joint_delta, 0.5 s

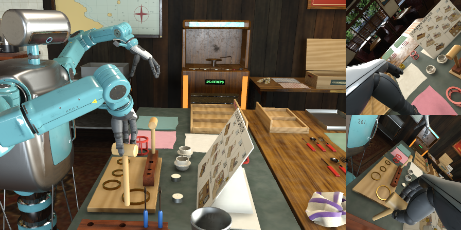R joints 92 73 -66 101 120 -84 -46, 425 -318 266, 0 0 -100, 21 98 -1, 28, tips 15 24 124, 21 67 125, 4 67 125. L joints 12 112 19 120 105 -66 29, 411 349 353, 0 0 -100, -99 15 0, 96, tips 15 12 123, 21 -106 124, 4 -106 125. Torso joints 327. Base. Camera 567 -1133 601, -1 96 -28, 100 2 1

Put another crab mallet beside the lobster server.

R548449452643352635862485t502526492i499484495m501490496 L501500501499501499499500 T499 B500500500
